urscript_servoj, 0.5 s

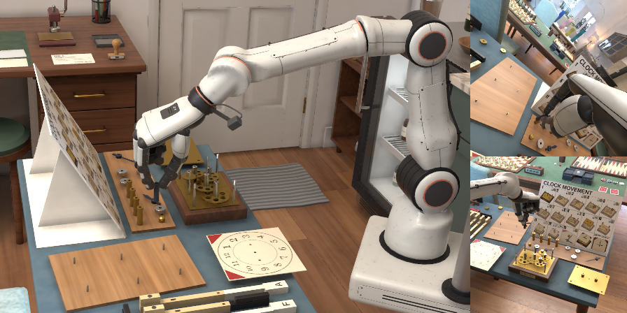R joints -29 7 99 -16 39 -13, 614 311 138, 12 -8 -99, 83 55 6, 0, tips 21 51 177, 23 80 178, 9 63 94, -14 59 83, -30 58 76. Torso joints 345. Base. Camera 71 1614 913, 25 -86 -45, -95 -31 7
servoj([-0.5137, 0.1137, 1.7232, -0.2787, 0.6891, -0.2300])
rq_move(255)
set_thumb([0.021, 0.051, 0.177])
set_index([0.023, 0.080, 0.178])
set_middle([0.009, 0.063, 0.094])
set_ring([-0.014, 0.059, 0.083])
set_little([-0.030, 0.058, 0.076])
set_torso([0.345])
set_base([0.000, 0.000, 0.0000])

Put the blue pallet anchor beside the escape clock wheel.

servoj([-0.3347, -0.0672, 1.9143, -0.2073, 0.6855, -0.3349])
set_thumb([0.022, 0.057, 0.175])
set_index([0.024, 0.074, 0.177])
set_little([-0.030, 0.057, 0.076])
